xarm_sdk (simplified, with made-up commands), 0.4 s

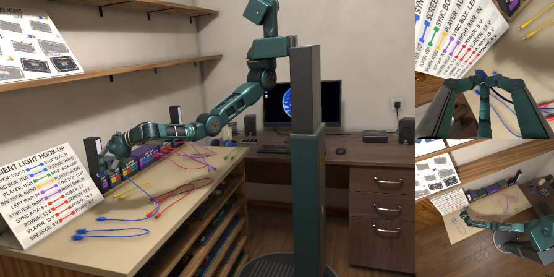R 537 568 1009, 58 20 -79, -75 -26 -61, 3, tips 0 -13 152, 8 4 147, -7 4 147. Base. Camera -419 1508 1426, 45 -86 -25, -89 -45 -9
arm.set_servo_cartesian([537.3, 567.9, 1009.0, -142.6, -0.2, -70.9])
arm.set_gripper_position(19)
arm.move_thumb(0.0, -13.2, 152.0)
arm.move_index(7.5, 4.4, 147.5)
arm.move_middle(-6.9, 4.0, 147.2)
base.move(0.0, 0.0, 0.0)

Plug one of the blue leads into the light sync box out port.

arm.set_servo_cartesian([537.4, 568.2, 1014.7, -142.6, -0.2, -70.9])
arm.set_gripper_position(0)
arm.move_thumb(0.0, -7.2, 149.0)
arm.move_index(-7.4, -3.6, 136.4)
arm.move_middle(6.8, -3.9, 136.5)
